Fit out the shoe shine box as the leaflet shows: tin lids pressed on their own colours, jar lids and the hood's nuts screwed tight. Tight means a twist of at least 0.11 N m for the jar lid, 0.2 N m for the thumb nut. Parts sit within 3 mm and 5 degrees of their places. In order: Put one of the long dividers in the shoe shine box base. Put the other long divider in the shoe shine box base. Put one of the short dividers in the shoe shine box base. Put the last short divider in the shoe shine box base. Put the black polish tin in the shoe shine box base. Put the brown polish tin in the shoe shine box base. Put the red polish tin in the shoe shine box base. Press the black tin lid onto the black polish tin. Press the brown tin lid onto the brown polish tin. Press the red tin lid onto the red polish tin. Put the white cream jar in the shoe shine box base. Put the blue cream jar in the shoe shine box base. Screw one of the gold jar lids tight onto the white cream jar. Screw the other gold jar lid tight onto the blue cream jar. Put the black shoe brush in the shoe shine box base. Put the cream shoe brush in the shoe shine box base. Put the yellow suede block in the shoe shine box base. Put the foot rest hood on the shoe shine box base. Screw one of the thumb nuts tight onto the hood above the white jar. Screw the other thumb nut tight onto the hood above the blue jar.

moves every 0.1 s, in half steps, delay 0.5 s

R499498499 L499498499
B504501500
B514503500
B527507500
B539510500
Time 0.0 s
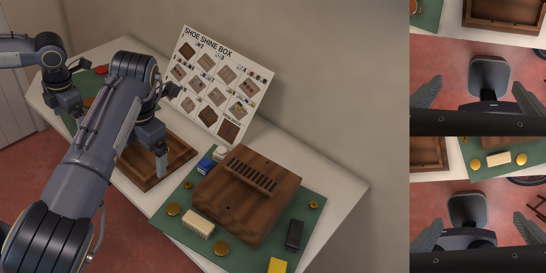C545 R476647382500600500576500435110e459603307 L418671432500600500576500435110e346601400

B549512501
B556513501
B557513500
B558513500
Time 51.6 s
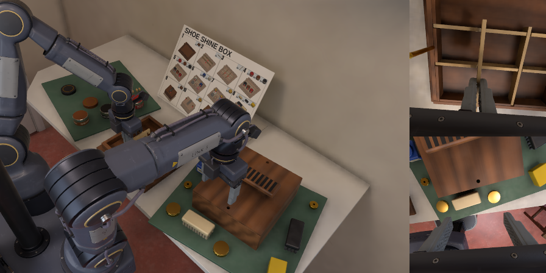C545 R520673383500600500569500428080e466601328 L449714456500600500573500432004e390604450

L500502497
L493502504
L497502500
L502502493
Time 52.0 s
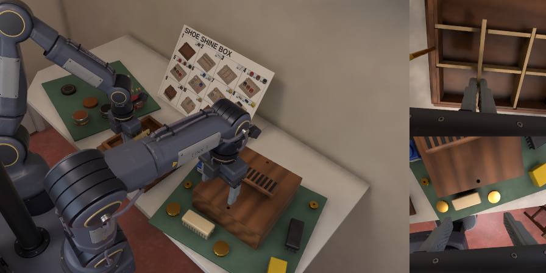C545 R520673383500600500569500428080e466601328 L449716457500600500574500433004e390604451

L500502494
L496502499
hold
hold
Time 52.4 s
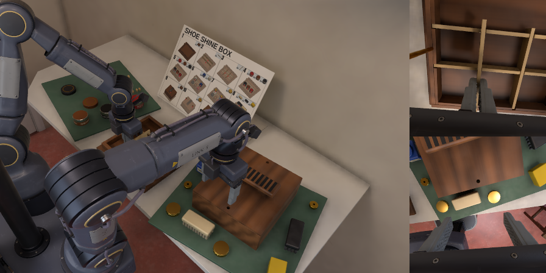C545 R520673383500600500569500428080e466601328 L449716456501600500574500433004e391604451

hold
L500502503
L500506503
L496506496
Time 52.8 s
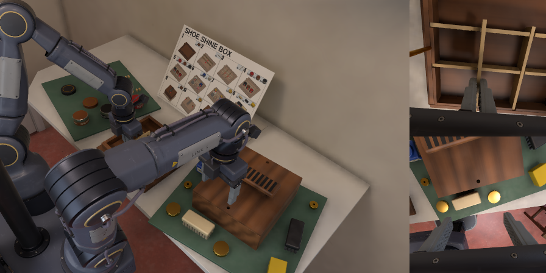C545 R520673383500600500569500428080e466601328 L449717456500600501574500433004e392604451

L492504491
L496504496
L500506503
L500506503
L497506500
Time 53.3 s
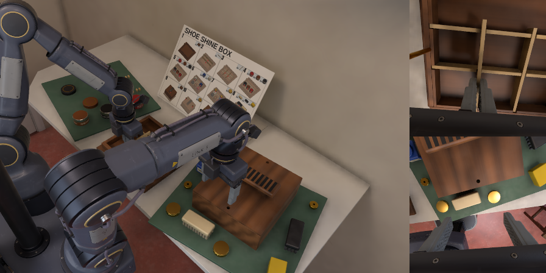C545 R520673383500600500569500428080e466601328 L450718456500600500574500433004e393605451

L494508497
L497510497
hold
hold
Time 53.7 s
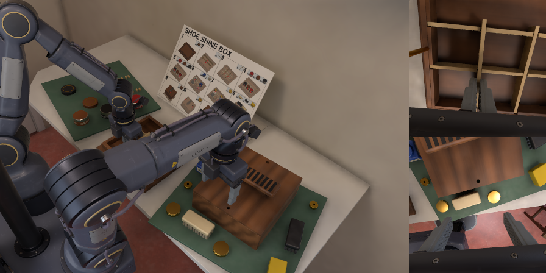C545 R520673383500600500569500428080e466601328 L449719456500600501574500433004e393605451

L496498499
hold
L497498500500500500514
L497498500500500500513
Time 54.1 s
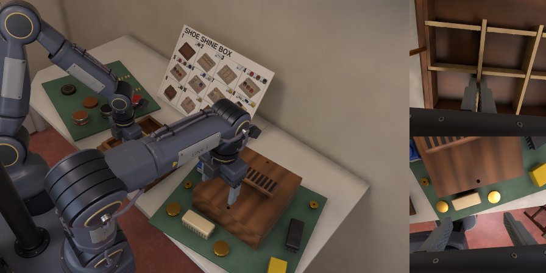C545 R520673383500600500569500428080e466601328 L449721456500600500574500433004e394605452

hold
L499500499
L499500499
hold
hold
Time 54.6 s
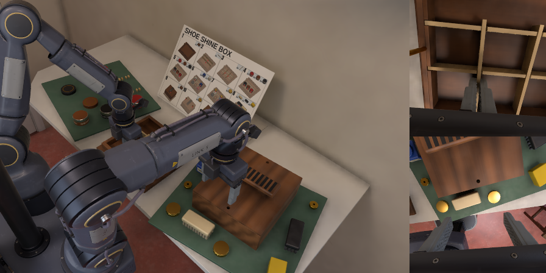C545 R520673383500600500569500428080e466601328 L449721456501600501574500433004e394605452

hold
L497480500
L494462503
L491444508500502500500
L488432520500504500540
L480424536500508500540
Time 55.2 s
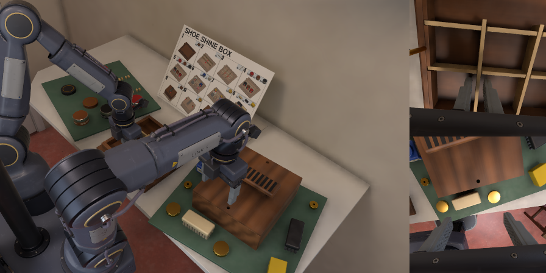C545 R520673383500600500569500428080e466601328 L449721456501600501574500433017e394605452

L468424550499510501540
L459432564499512501540
L455446574500514500540
L449468583501516501535
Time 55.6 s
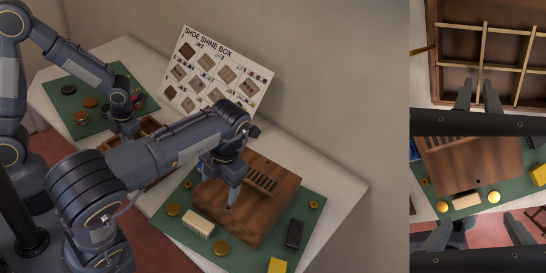C545 R520673383500600500569500428080e466601328 L448714457500600501574500432017e389604450

L446488586501518501500
L445506587500518500500
L445518581500516500500
L451530576501514501500
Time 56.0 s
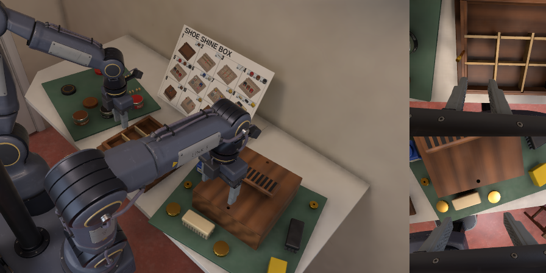C545 R520673383500600500569500428080e466601328 L442698467500600500569500427039e376602448

L462540565501514501500
L474548551501510501500
L483550534501506499500
L488548517
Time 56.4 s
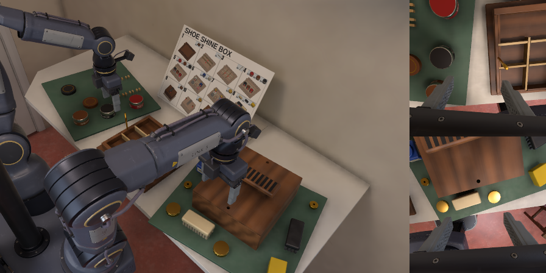C545 R520673383500600500569500428080e466601328 L431694486500600500558499419074e370602450

L493542504
L497530500
L501520499
hold
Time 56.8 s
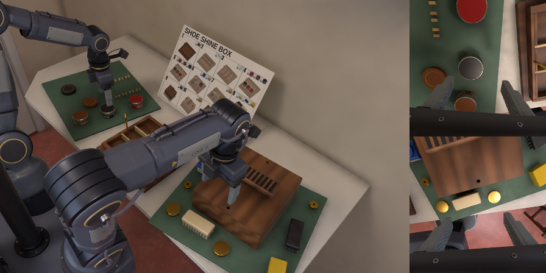C545 R520673383500600500569500428080e466601328 L423703500500600499550500414074e372605456

hold
hold
L499504499
L499510499500502500500
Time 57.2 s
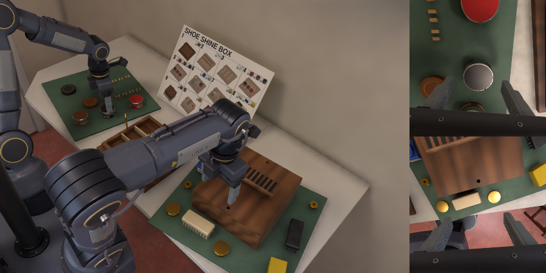C545 R520673383500600500569500428080e466601328 L421712503500600500549500413074e375607460

L499514499
L499516499
L497516500
L497510500
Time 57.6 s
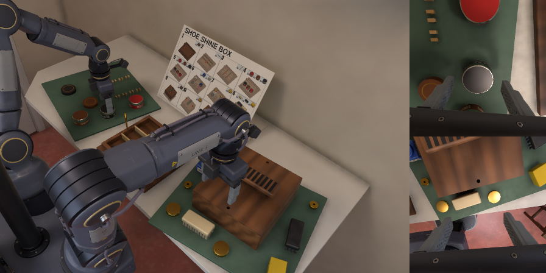C545 R520673383500600500569500428080e466601328 L422714503500600500549500413074e375607460

L499504499
hold
L499500499
L499500499500500500460
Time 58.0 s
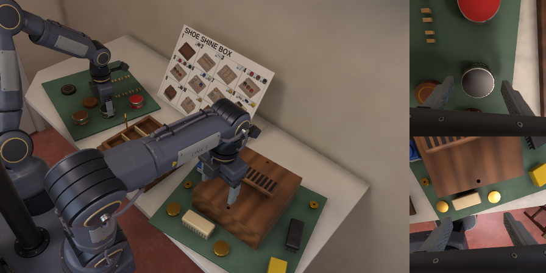C545 R520673383500600500569500428080e466601328 L422717503500600500548500413074e377608462

L499498499500500500460
L499498499500500500460
L499498499500500500460
L499498499500500500460
L500498500500500500490
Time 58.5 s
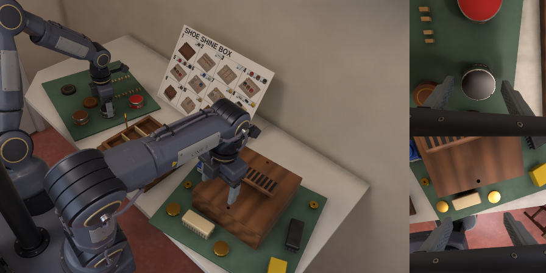C545 R520673383500600500569500428080e466601328 L421718503500600500548500413074e377609463

L500498500500500500490
L499500499500500500490
hold
hold
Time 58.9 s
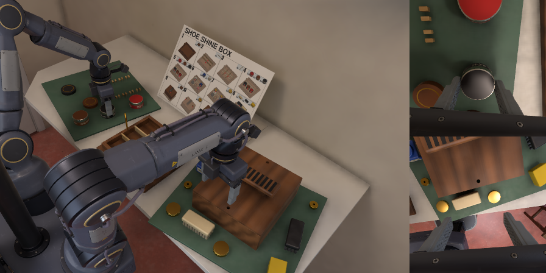C545 R520673383500600500569500428080e466601328 L421718503500600500548500413052e377609463

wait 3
L497480497
L497460494
L503440489
L509428480500504500500
L515420466500508500500
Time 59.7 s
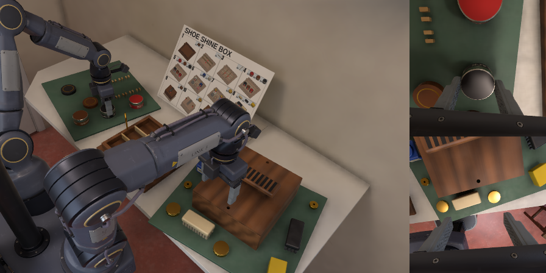C545 R520673383500600500569500428080e466601328 L422718503500600500549500413052e377609463

L520422452500510500500
L528430437500512500500
L535440424500516500500
L537460417499516501500
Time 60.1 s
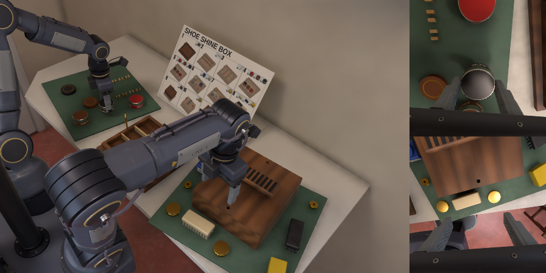C545 R520673383500600500569500428080e466601328 L422709501500600500548500412052e374606459

L537476414499518501500
L537494409500518500500
L534510411499518499500
L528534428499514499500
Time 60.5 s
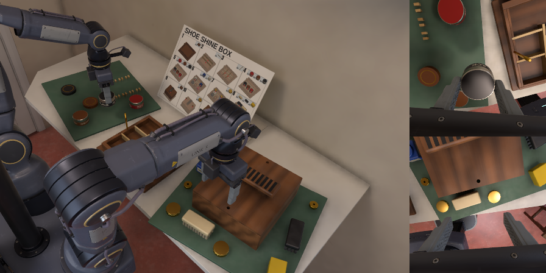C545 R520673383500600500569500428080e466601328 L428693489500600500540500408052e368603450

L521554444500510500500
L512560463500508500500
L506552480
L502546490499502499500
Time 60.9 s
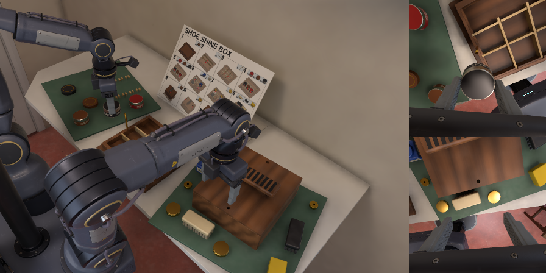C545 R520673383500600500569500428080e466601328 L436689471499600501528501404052e367601446

L499538496
L499530499
L497518500
L497508500
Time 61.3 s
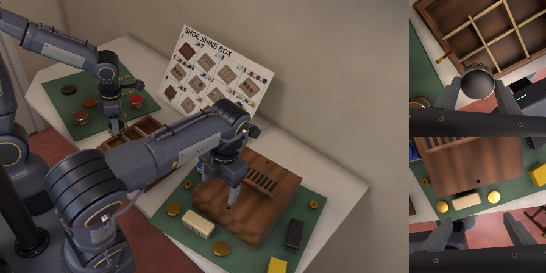C545 R520673383500600500569500428080e466601328 L440700460499600500520500402052e373602448

hold
hold
L500508500
L501516501
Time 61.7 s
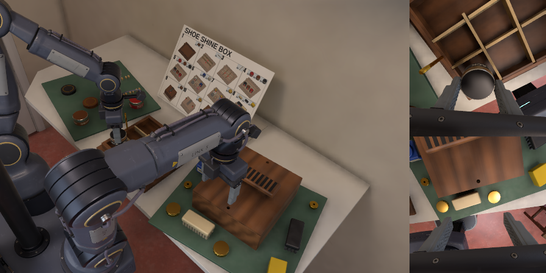C545 R520673383500600500569500428080e466601328 L441708459500600500520500402052e378603451

L500520500
L499520499
L497520500
L497520500
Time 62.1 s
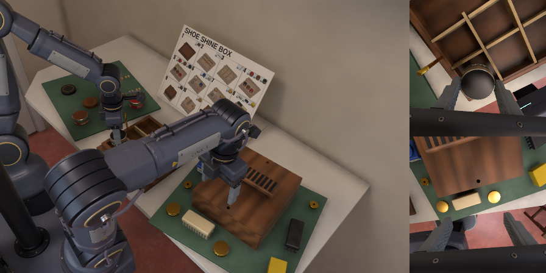C545 R520673383500600500569500428080e466601328 L441710459500600500520500402052e379603451

L497516500
L499512499500500500514
L499506499500500500509
hold
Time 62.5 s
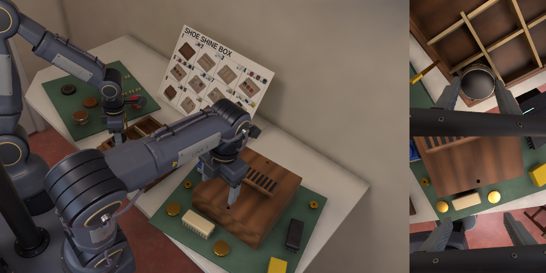C545 R520673383500600500569500428080e466601328 L441714460500600500520500402052e382604453

hold
hold
hold
hold
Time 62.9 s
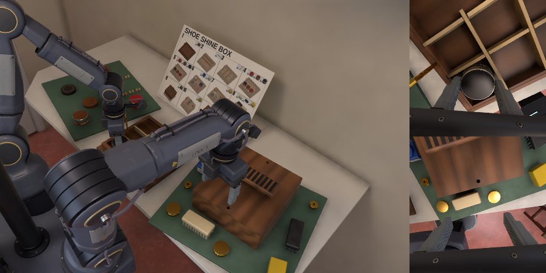C545 R520673383500600500569500428080e466601328 L441717460500600500520500402052e384604454

hold
L496482501
L491464503500500500513
L471452519
L447452537
L429464553
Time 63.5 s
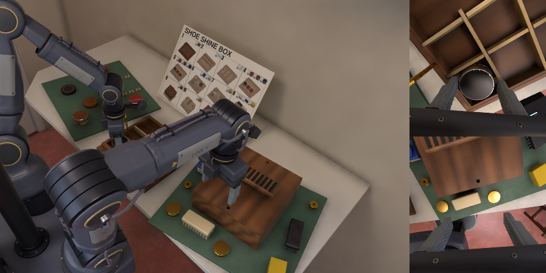C545 R520673383500600500569500428080e466601328 L441717460499600500520500402061e385605454

L417476558
L413486560500502500500
L413492560
L419496557
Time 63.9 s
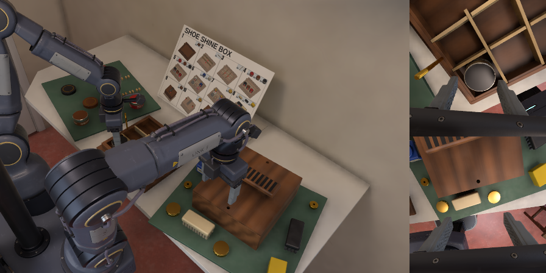C545 R520673383500600500569500428080e466601328 L439711462499600500520500402061e378603452

L426496556
L436502549
L444512540503500500500
L463522528
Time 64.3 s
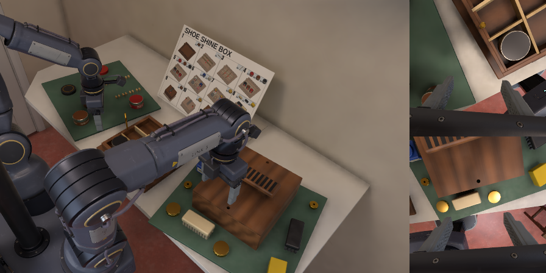C545 R520673383500600500569500428080e466601328 L421705474500600500519500402074e363602446

L477528517
L490526507
L497518500500500500500
L499510499
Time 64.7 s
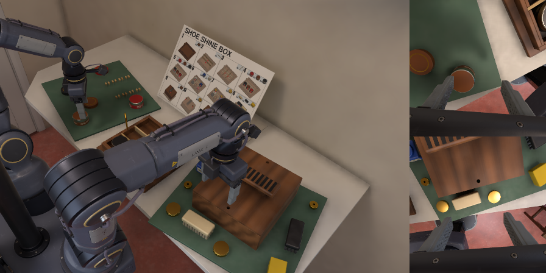C545 R520673383500600500569500428080e466601328 L405705486500600500519500402074e357602443

hold
hold
hold
L499504501
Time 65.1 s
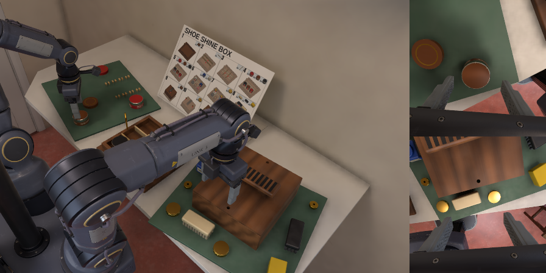C545 R520673383500600500569500428080e466601328 L400710490500600500519500402074e359602445

L497512506
L497514506
L499510501
L499514499
L499518499
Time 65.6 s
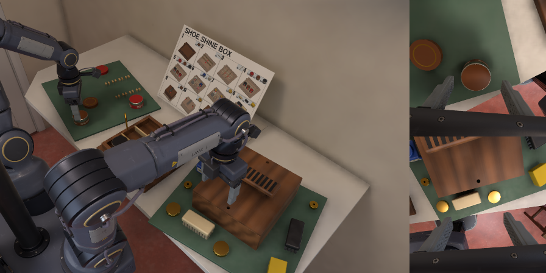C545 R520673383500600500569500428080e466601328 L400712490500600500519500402074e359602446

L499514499
L499510499
hold
hold
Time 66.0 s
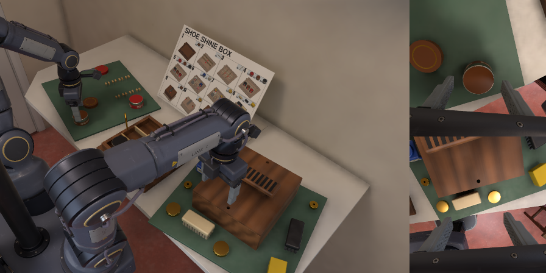C545 R520673383500600500569500428080e466601328 L399714492500600500519500402074e361603448

L499498499500500500460
L499500499500500500460
L499500499500500500460
L499498499500500500460
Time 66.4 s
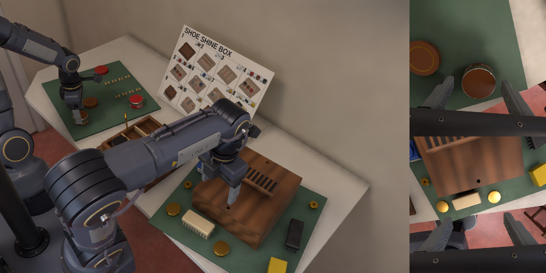C545 R520673383500600500569500428080e466601328 L399718492500600500519500402074e362603450

L499498499500500500460
L500498497500500500490
L500498497500500500490
L499498499500500500490
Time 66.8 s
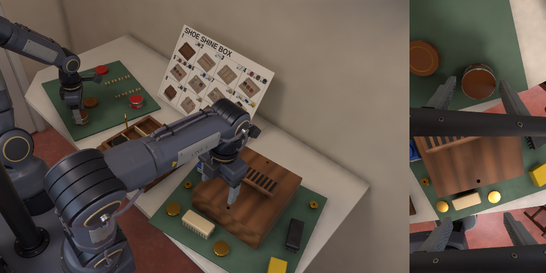C545 R520673383500600500569500428080e466601328 L399718492500600500519500402060e362603451

hold
hold
hold
hold
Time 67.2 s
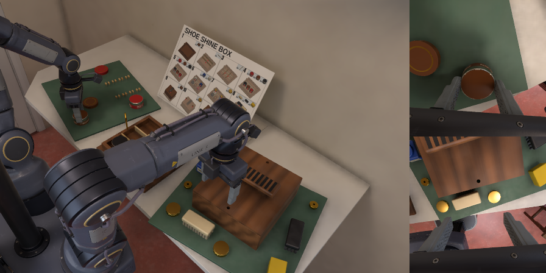C545 R520673383500600500569500428080e466601328 L399718491500600500519500402052e362603451

hold
L501484496
L507466493
L524458479
L543460464
L559466449
L570474440
L577480436
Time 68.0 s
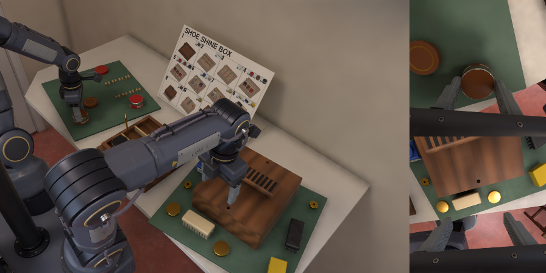C545 R520673383500600500569500428080e466601328 L400716491500600500519500402052e362603450

L582482435
L579484435
L574488439
L573492437
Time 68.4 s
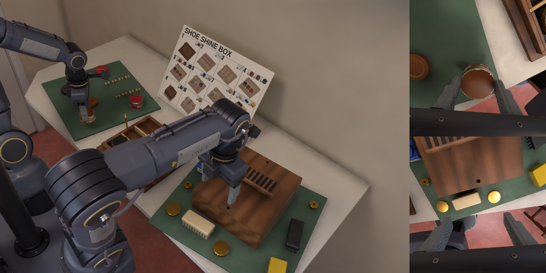C545 R520673383500600500569500428080e466601328 L410708483500600500519500402052e360602445

L573494437500498497500
L567496440
L562498443500500500500
L554504450
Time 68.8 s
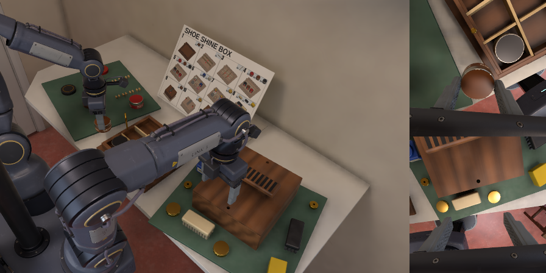C545 R520673383500600500569500428080e466601328 L428704469499600500519500402052e365602447

L546508458
L529514472
L514520483
L504520493
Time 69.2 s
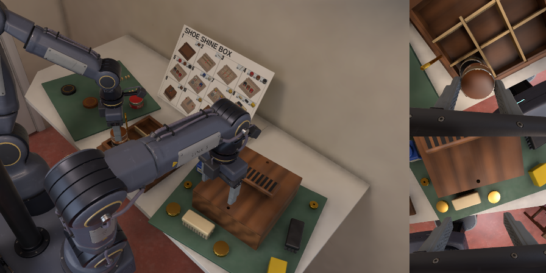C545 R520673383500600500569500428080e466601328 L444703456500600501520501402052e376602449

L500516497
hold
hold
L497498500
